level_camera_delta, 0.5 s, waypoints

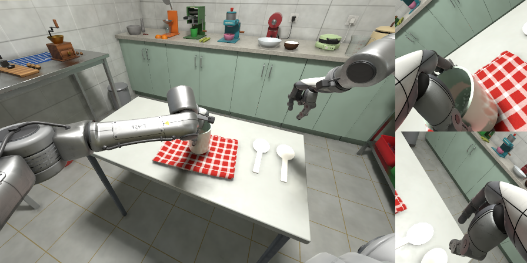R 331 311 488, -1 100 8, -16 -8 98, 18, tips 15 27 134, 17 75 135, 7 47 80, -11 43 71. L 13 433 516, 2 100 4, -35 4 -94, 97, tips 9 6 133, 26 -112 135, 7 -102 136, -12 -102 131. Head -21 39. Camera 533, 0 63 77, 100 0 0

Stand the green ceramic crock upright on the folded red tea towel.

R500500500500500500501t500500500i500500500m500500500r500500499 L500506500500500500485t494479502i498517504m500515499r500500500
